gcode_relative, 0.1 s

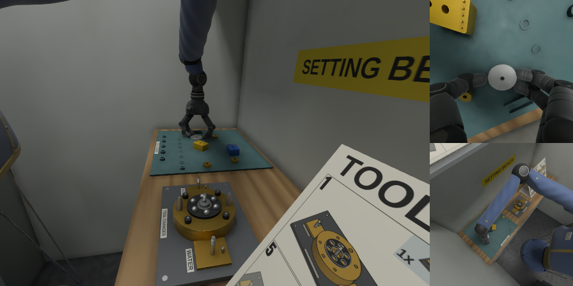R 776 130 16, 0 0 -100, -56 83 0, 53, tips 0 -39 163, 15 37 164, -15 37 164. Camera 394 -649 328, 49 79 -37, 86 -51 5

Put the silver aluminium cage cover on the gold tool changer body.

G91 G1 X0.0 Y0.1 Z0.0 A0.0 B0.0 C0.0 S47.3
M100 (thumb) 0.0 2.7 -2.4
M100 (index) 0.0 -2.2 -2.2
M100 (middle) 0.0 -2.2 -2.1
